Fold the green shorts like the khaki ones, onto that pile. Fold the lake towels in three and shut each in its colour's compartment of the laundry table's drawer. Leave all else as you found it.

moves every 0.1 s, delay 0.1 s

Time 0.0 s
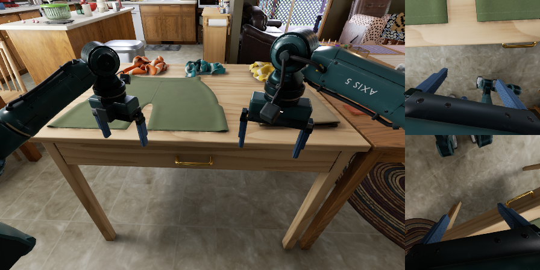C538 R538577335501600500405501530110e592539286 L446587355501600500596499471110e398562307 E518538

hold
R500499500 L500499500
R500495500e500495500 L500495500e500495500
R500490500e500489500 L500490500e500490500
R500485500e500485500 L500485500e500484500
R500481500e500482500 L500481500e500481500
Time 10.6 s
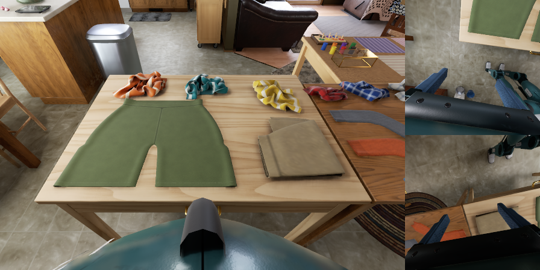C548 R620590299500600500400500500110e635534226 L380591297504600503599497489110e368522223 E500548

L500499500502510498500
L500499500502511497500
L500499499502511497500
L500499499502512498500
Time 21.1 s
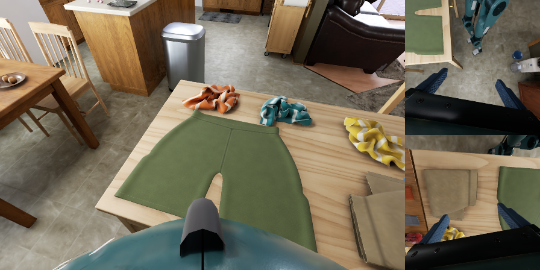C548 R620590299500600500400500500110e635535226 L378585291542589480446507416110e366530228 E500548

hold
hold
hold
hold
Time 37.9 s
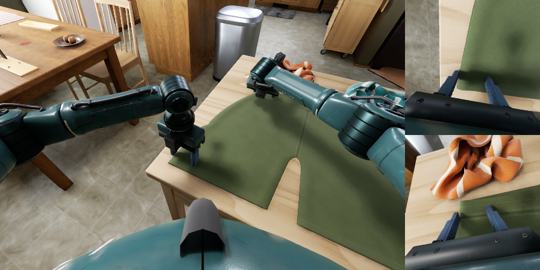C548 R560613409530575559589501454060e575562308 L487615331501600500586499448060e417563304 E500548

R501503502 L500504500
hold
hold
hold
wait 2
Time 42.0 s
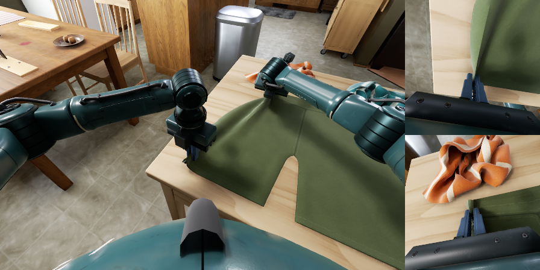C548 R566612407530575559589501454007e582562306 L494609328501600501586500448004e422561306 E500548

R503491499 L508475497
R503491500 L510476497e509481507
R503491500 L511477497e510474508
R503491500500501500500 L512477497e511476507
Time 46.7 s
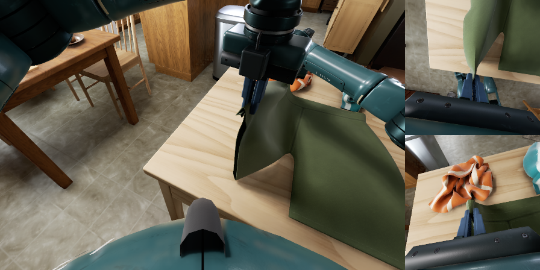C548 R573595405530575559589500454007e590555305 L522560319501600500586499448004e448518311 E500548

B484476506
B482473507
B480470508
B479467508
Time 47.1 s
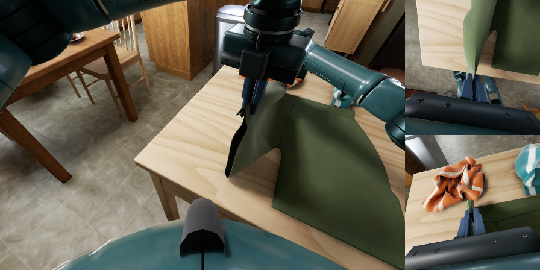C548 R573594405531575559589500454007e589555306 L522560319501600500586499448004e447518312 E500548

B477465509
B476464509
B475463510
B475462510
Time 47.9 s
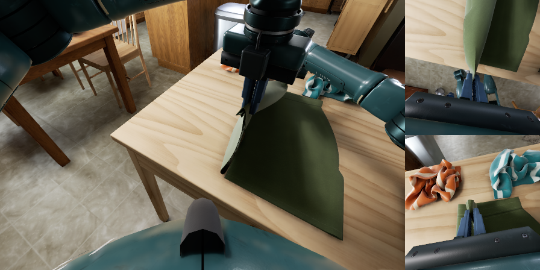C548 R573595405531575559589500454007e588555306 L522560319501600500586499448004e447518312 E500548

B479467508
B480470508
B482472507
B484476506
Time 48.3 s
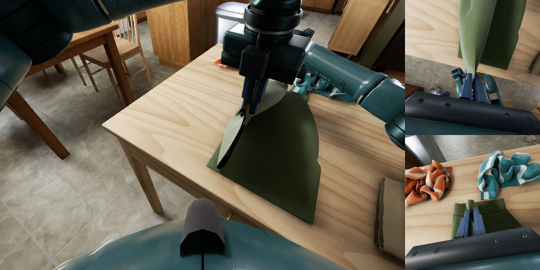C548 R573595405530575559589500454007e590555305 L522560319500600500586500448004e448518310 E500548

B486480505
B489484504
B492488503
B495492502
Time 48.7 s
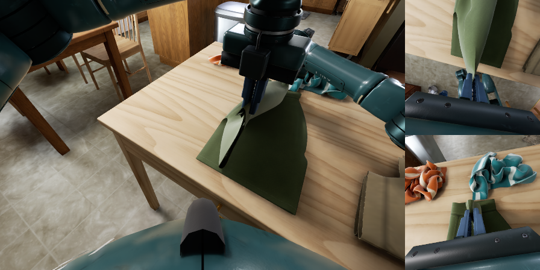C548 R573594405530575559589500454007e589555305 L522560319501600500586500448004e448518311 E500548

hold
hold
hold
hold
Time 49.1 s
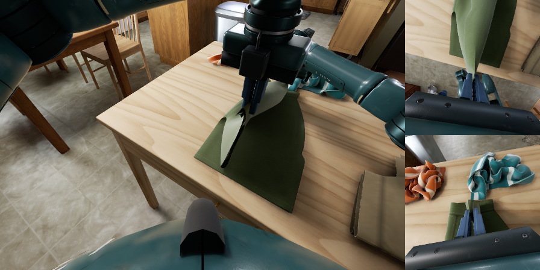C548 R573595405530575559589500454007e590555305 L522560319501600500586499448004e449518310 E500548

hold
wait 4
R499497502501500501500 L498499502
R497494504501501502500 L497499504
R494491508502502504500 L494499507
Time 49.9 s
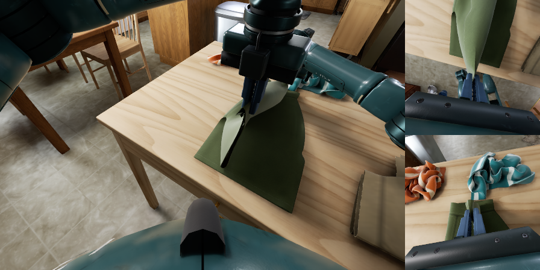C548 R573594405530575559589501454007e590555305 L521560319501600500585499448004e448518310 E500548

R492489510503502505500 L492498509
R491487512504502506500 L490498511
R489486513505503506500 L489498512
R488487514505504507500 L488498513
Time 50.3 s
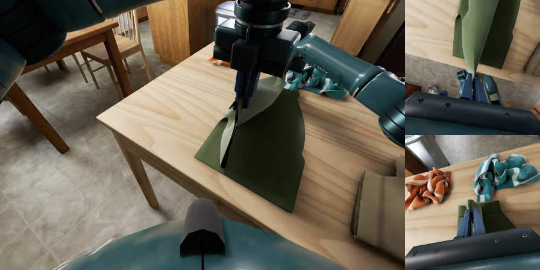C548 R570590409526574562587509452007e587553307 L518559323501600500586499448004e446519310 E500548

R486489514505503507500 L488498513
R486492514505503507500 L488498513
R486495514506502508500 L488499512
R485496515506502509500 L487500511
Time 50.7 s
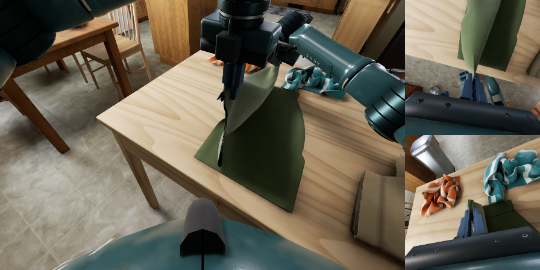C548 R564585415522572565583521449007e580551310 L513559329501600500586499448004e442519311 E500548

R484497515506501509500 L486501511501500500500
R482497515506501509500 L486501512
R483498514506501509500 L486501511
R484498514506501509500 L487501510
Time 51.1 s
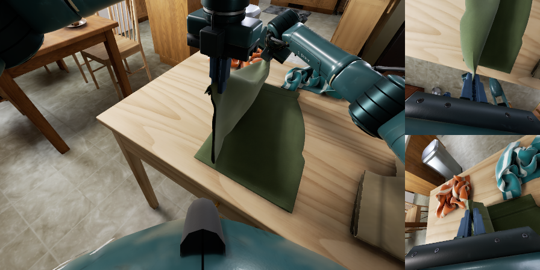C548 R557584421514569571578537449007e574551311 L507559334501600501585500448004e438520311 E500548

R486498512505501507500 L488501508500501500500
R488499509504501505500 L491500506
R492499506503501504500 L494500504
R497500503 L497500503
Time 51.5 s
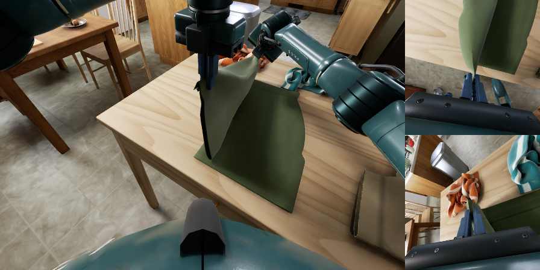C548 R550583427507565576572549451007e567550313 L502559338501600500585500447004e434521310 E500548

R499500501 L499500501
hold
hold
hold
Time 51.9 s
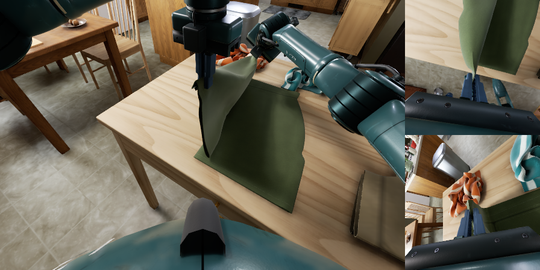C548 R550583427507564576571550451007e566550313 L501559338501600500585500447004e434521310 E500548

hold
hold
R501500500
hold
hold
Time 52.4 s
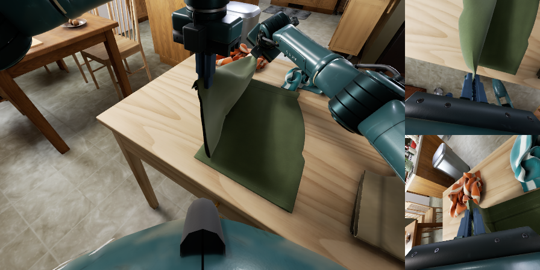C548 R550583427507564576571550451007e566550313 L501559338501600500585500447004e434521310 E500548

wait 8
R500499500 L498498501
L496495502
R500498500 L493493503499500499500
R500498500500500501500 L491492504
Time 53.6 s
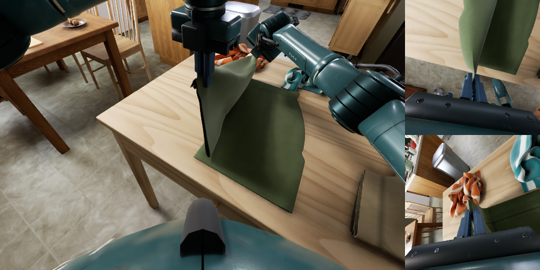C548 R550583427507564576571550451007e566550313 L501558338501600501585500447004e433521310 E500548

R500498500 L488494506
R499499500 L486497507e491496498
R498499501 L484499509
R498500502 L485499509
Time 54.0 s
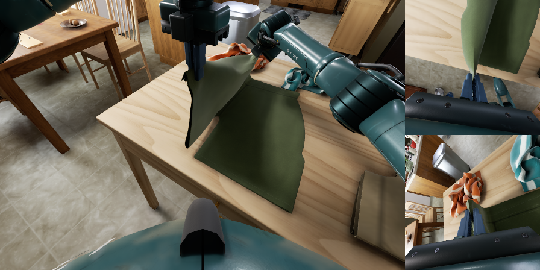C548 R550582427506564576571551451007e567550313 L496556341502600500585498447004e430520310 E500548

L491501505
R501501500500500499500 L499504500
R503502498499500499500 L507508495
R504504497 L511512491
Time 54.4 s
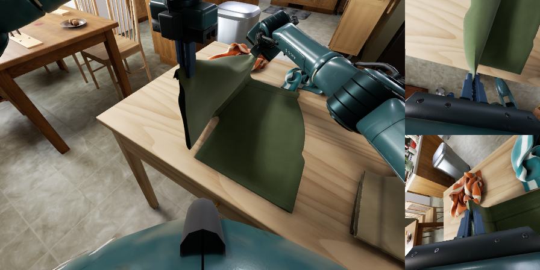C548 R550583427506564576571551451007e565550313 L492557343502600500585498447004e427520309 E500548

R504505497500500499500 L513513490
R504505498 L513512491
R504505498499500499500 L512511492
R504504497499500499500 L511511492
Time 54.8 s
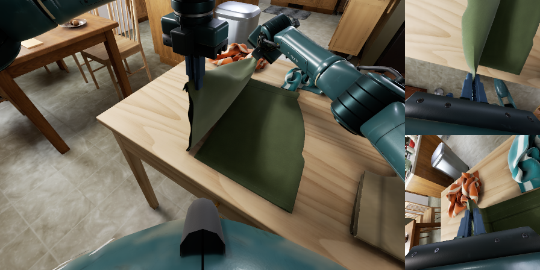C548 R551585426507565576572549451007e568551312 L497562339501600500585499447004e429523310 E500548

R505505496499500498500 L511511492
R506505496499500498500 L511510492
R505505497499500499500 L510510492
R505505497499500499500 L510511492
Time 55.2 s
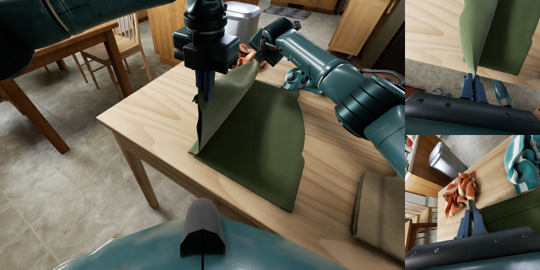C548 R553587425509566575573547450007e570553312 L502567336501600500585499447004e432525311 E500548

R505506497499500498500 L511511492
R506506496499500498500 L511511492
R506505496498500498500 L510511492
R506505496498500498500 L510511492
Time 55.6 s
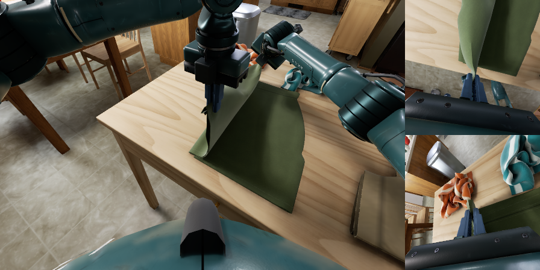C548 R556589423510567574574544450007e572554311 L507572333501600500585499447004e435527312 E500548

R505505497499500497500 L511511492e508502501
R506506496499500497500 L511511492500499500500e509502501
R506506496498499498500 L510511493e509503501
R506506496498499498500 L510512493
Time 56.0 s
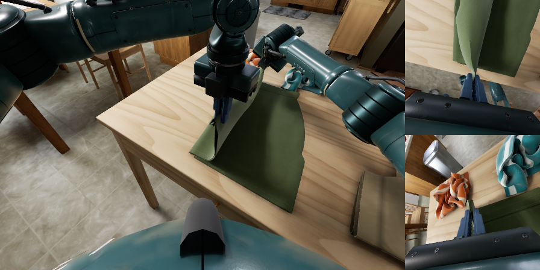C548 R558591422513568572576540449007e574555310 L511577329501600500585499447004e438529312 E500548

R506506496499500498500 L510512493
R506506496499500497500 L510512492
R506506497498500497500 L509512492
R506506497498500497500 L509512492500499500500
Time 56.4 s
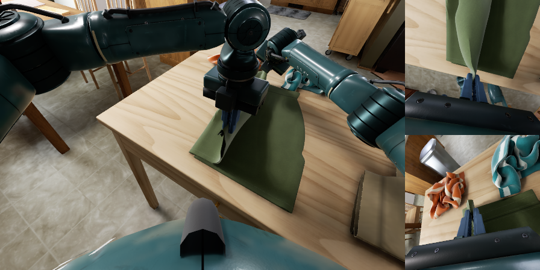C548 R561594420514569571578536449007e576556310 L516582326501600500585499448004e442531313 E500548

R507506496499499498500 L509511493
R508506496499499498500 L510511492
R507506496499500498500 L509511493
R505506497499500498500 L507510494
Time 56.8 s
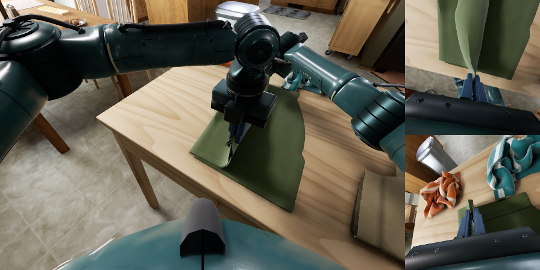C548 R563596418516570569579533449007e578557309 L520587323501600500586499448004e445534313 E500548

R504504498499500498500 L506507496
R503502498 L504505497
R501501499 L502502498
hold
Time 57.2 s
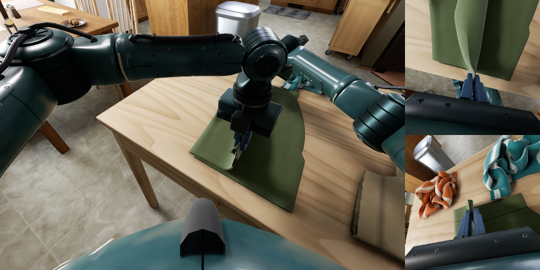C548 R565598417518571569580530448007e580558308 L522590321501600500586499448004e447535313 E500548

hold
hold
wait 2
R501501500499500499500 L501502499
R502502499 L503505498
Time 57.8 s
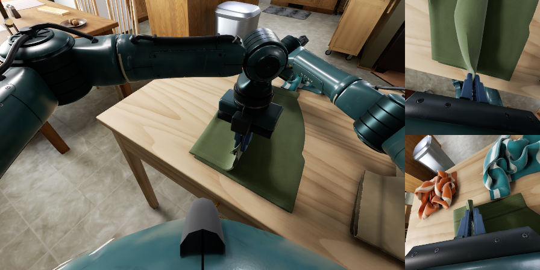C548 R565598417518571568580530448007e580558308 L522590321501600500585499448004e447536313 E500548

R504503497499500499500 L506507496500499500500
R506504496499500498500 L508509494
R506505496499499498500 L509511493
R506506496499499498500 L510512492500499500500
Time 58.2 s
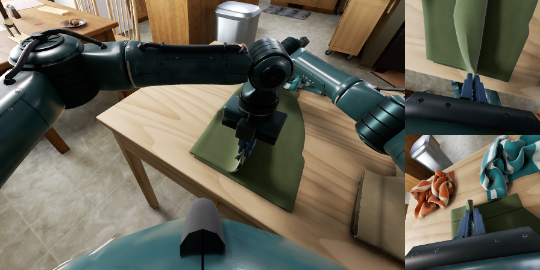C548 R567600416519571567581527448007e580558308 L525594319501600500586499449004e450537313 E500548

R507506496499500497500 L511512491
R506506496499500497500 L511513491
R506506495498500498500 L511512492
R508507495498500498500 L511512492500499500500e512504498
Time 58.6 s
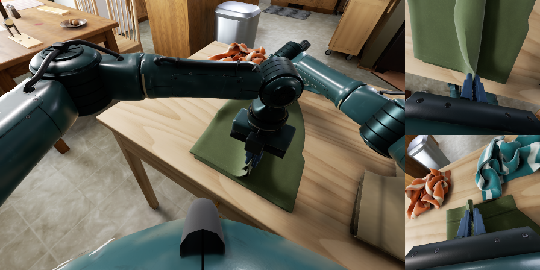C548 R569602414521572566582523448007e583559307 L530599316501600500586499449004e454540312 E500548

R508507496499500497500 L512512491e511502498
R507506496499499497500e504502499 L511512491e512504497
R506505496498499497500e502499499 L511511491
R507504496498500497500 L511510491
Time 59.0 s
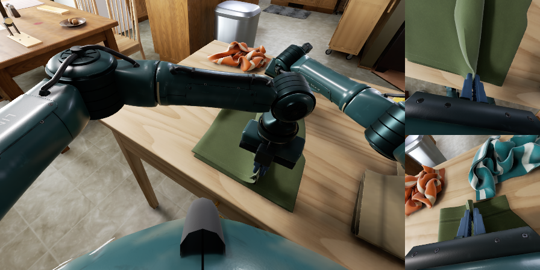C548 R572605412523573564584519448007e585561306 L535604312501600500587499450004e459542311 E500548

R507509495498500496500 L512513491
R508507496498500496500 L512512491
R507506496498500497500 L511510491
R506505497498500497500 L509509492
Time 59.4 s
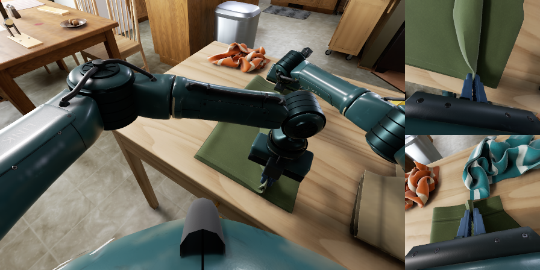C548 R575608410527574562584513448007e585561305 L540609309501600500587499450004e464545310 E500548

R504504498 L507507494
R502503499 L505505496
R502501500500500499500
L500501498
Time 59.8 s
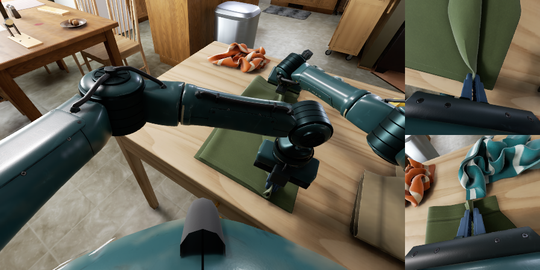C548 R577610409529574561585510448007e586562305 L543612307501600501587499450004e468547309 E500548

hold
hold
R501499501500500500508 L501500498499500500515
R502499500500500499517 L502500498499500500520
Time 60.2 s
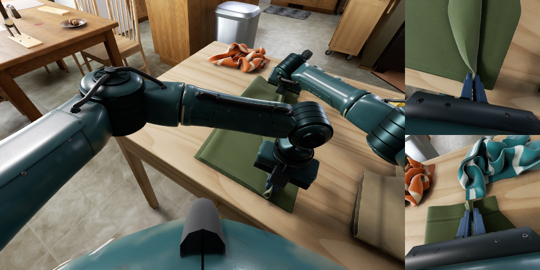C548 R577610409529574561585509448008e586562305 L543612307501600501587499450004e468547309 E500548

R503499499499500499500 L503500497
R503500498499500498511 L504500497500500500518
R505500497499500498500 L505500496
R506500496498500498510 L506500496499500500510
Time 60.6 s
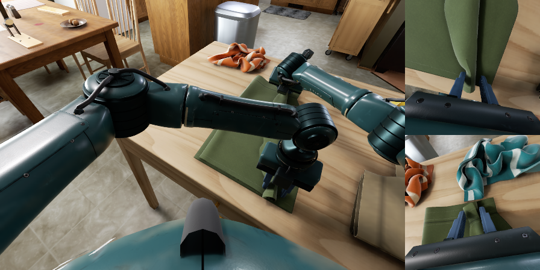C548 R578610408531574560585507448033e586561305 L544612305501600500587499450033e469547308 E500548

R506500496498500497500 L506500495
R505500497499500497510 L505500495500500500509
R505500497499500498500 L505500495
R505500497498500498509 L505500496500500500509
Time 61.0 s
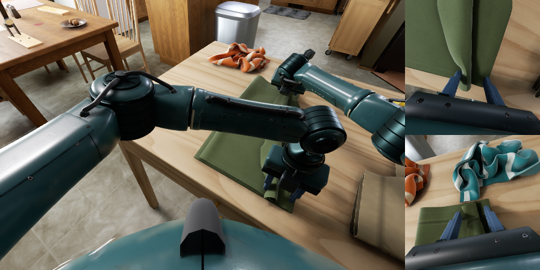C548 R581610407533574558585502448052e588561304 L547612303501600499587499450051e472547307 E500548

R504500498 L504500497
R502500499
hold
hold
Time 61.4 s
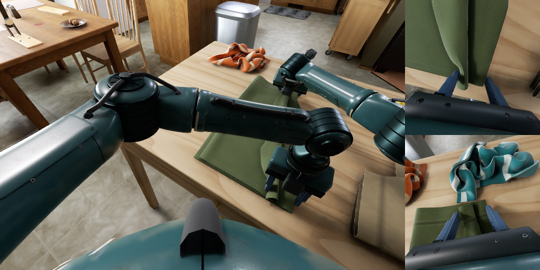C548 R582610406534574557586500448060e588561304 L548612302501600499587499450060e473548307 E500548

L500500500
hold
R501500499500500499500 L501500499
R502500498 L503500498499500499500
R505501496499500499500 L506500496498500498500
R508501494 L508500495497500496500
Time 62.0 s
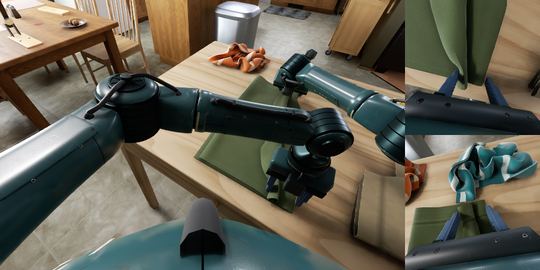C548 R583610406535574557586499448060e589561304 L549612302502600498587497450060e473548306 E500548

R510502492499500499500 L510500494497500495500
R511502491499500498500 L511499493496500494500
R513501491499500498500 L513499491496500493500
R514500491499500499500 L513500491495500493500
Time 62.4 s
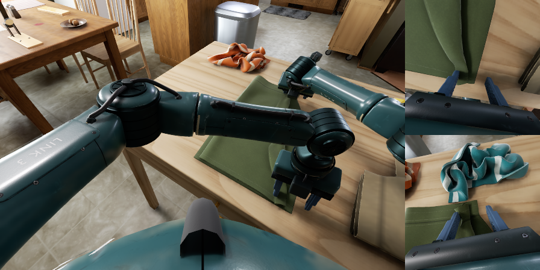C548 R587610402537574556586497448060e593561302 L553612299510599493586488451060e474550306 E500548

R515500490 L514500490495500494500
R514501490 L514499490495500494500
R514501490 L514498490496500493500
R512500492 L511498492496500493500
